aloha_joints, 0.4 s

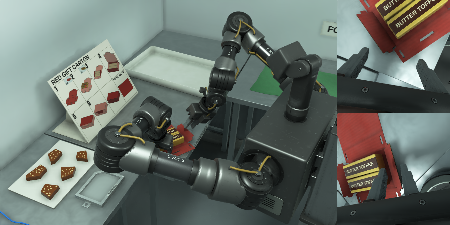R joints 118 11 -113 133 -68 -19 62, 476 -94 58, 49 9 -86, -45 -83 -34, 26. L joints 107 31 -100 123 -63 -5 109, 498 109 60, 26 -32 -91, -93 -32 -16, 90. Torso joints 623. Base. Camera -154 959 1023, 46 -66 -59, -82 -57 -1
[1.866, 0.542, -1.748, 2.141, -1.099, -0.084, 1.909, 0.82, 2.068, 0.198, -1.979, 2.321, -1.190, -0.338, 1.078, 0.24, 0.623, 0.000, 0.000, 0.000]

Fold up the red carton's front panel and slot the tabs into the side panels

[1.815, 0.538, -1.791, 2.251, -1.084, -0.298, 2.080, 0.82, 2.024, 0.147, -2.000, 2.289, -1.204, -0.383, 1.022, 0.24, 0.624, 0.000, 0.000, 0.000]
